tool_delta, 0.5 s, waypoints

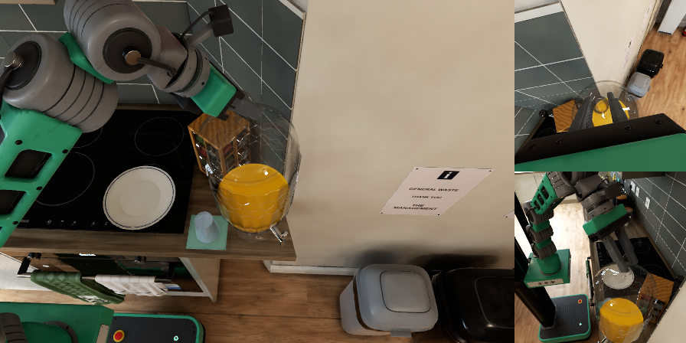R -17 406 384, 49 79 37, 61 0 -80, 31. Camera 938, 0 85 52, 100 0 0

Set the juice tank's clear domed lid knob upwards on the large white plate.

R356391403517500478469
